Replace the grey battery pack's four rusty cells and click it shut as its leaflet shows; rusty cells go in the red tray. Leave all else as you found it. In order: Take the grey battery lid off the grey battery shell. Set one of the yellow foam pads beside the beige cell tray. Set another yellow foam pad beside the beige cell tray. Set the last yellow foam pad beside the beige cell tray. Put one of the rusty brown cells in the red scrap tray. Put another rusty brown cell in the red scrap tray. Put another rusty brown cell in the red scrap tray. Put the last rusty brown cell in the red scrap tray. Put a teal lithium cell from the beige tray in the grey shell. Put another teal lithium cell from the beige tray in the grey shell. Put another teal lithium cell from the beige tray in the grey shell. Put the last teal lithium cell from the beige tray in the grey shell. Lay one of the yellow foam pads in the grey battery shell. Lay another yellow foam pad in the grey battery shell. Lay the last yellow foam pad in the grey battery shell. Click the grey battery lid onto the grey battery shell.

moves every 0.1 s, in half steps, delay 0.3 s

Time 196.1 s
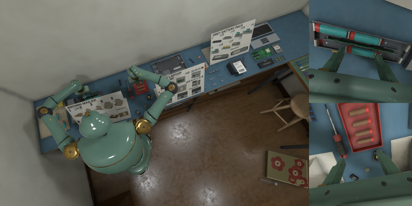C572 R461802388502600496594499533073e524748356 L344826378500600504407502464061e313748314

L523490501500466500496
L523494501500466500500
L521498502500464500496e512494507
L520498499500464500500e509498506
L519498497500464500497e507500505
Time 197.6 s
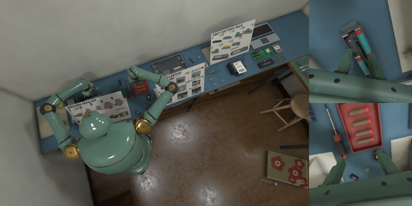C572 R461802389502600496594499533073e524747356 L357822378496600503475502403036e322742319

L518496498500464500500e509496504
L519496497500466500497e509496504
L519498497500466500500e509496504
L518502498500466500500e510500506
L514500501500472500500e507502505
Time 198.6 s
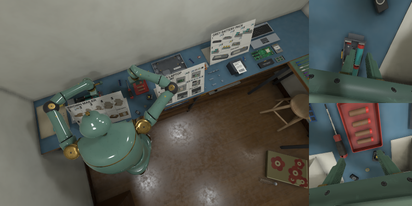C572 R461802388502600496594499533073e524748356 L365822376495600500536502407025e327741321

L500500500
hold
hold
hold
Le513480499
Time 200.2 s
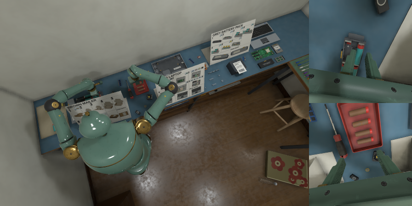C572 R461802388502600496594499533073e524747356 L365822376495600500536502407023e336732321

L495520496e484520502
L495520496e484520502
L495516496e487514501
L496512494
L498504499
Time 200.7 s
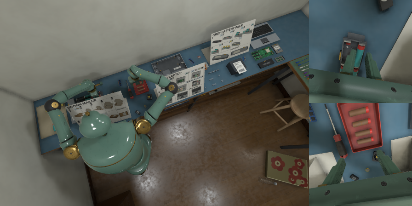C572 R461802389502600496594499533073e524747356 L364826376495600500536502407023e332736322

hold
hold
L504500500
L506500500e497510503
L510502502e493514502
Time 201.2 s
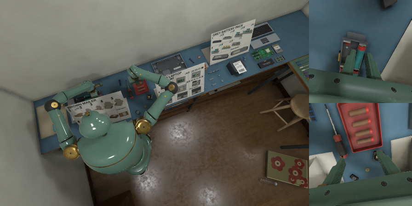C572 R461802388502600496594499533073e524747356 L363829375495600500536502407023e332738322

L509504504e495514502
L509504504e500512504
L508506501e497514503
L504508500e495514502
L501510498e491516501
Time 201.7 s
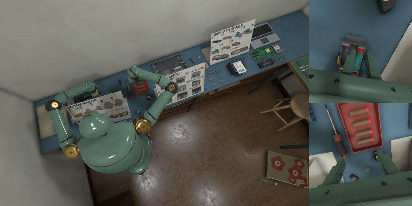C572 R461802388502600496594499533073e524748356 L366830376495600500536502407023e331741323

L501510498e489518500
L500506500e492512499
hold
hold
hold
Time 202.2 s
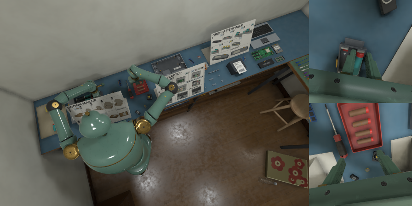C572 R461802388502600496594499533073e524747356 L366832376495600500536502407023e329746324

L501500498
L500502500500500500492e492512499
hold
hold
hold
L498502499500500500492
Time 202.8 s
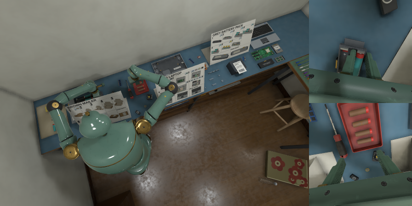C572 R461802388502600496594499533073e524747356 L366833376495600500536502407020e328747324

hold
hold
hold
hold
hold
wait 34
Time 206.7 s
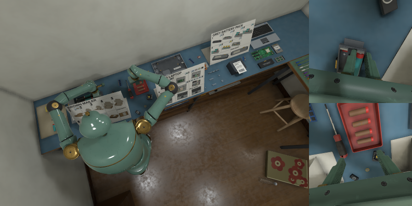C572 R461802388502600496594499533073e524747356 L366833376495600500536502407020e328747324

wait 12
L499502497500500500515
L499502497500500500504
L498500499
L500498500
L500494500
hold
hold
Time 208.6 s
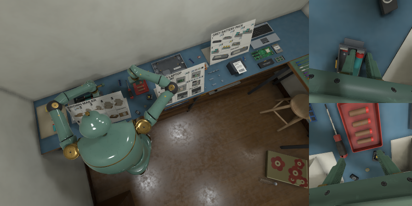C572 R461802388502600496594499533073e524747356 L366833376495600500536502407024e328747324

hold
L500500500500500500492
hold
L501500498500500500492
hold
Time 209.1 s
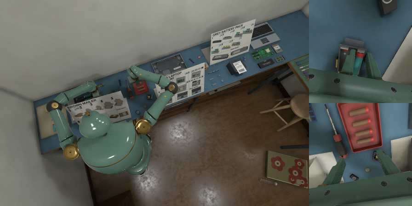C572 R461802388502600496594499533073e524747356 L366832376495600500536502407017e328747324

hold
hold
L501494498
L499488497
L498480499
L501480498500500500496
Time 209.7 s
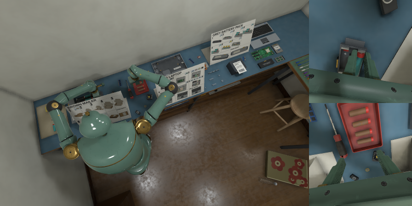C572 R461802388502600496594499533073e524747356 L366832376495600500536502407017e328747324

L501476503
L501476503
L499484508
L492492514
L491496518
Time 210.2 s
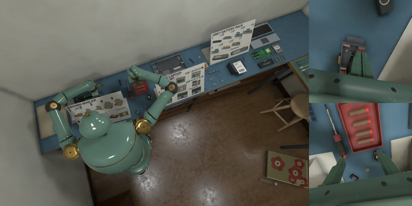C572 R461802388502600496594499533073e524747356 L366826377496600500536502407000e328744323

L492498520
L492498520e500520506
L492498520e498522506
L492504516
L494510510
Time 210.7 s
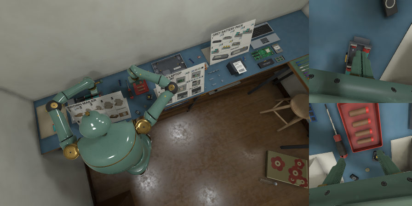C572 R461802388502600496594499533073e524748356 L364825382496600500536501407000e329746324

L499512504
L500512500
hold
hold
hold
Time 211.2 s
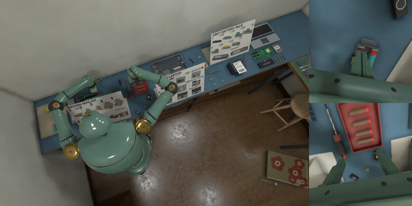C572 R461802388502600496594499533073e524748356 L363827385496600500536502407000e329750325

Le506490500
Le517474500
Le527464502
Le532460502
L501500498e534462501
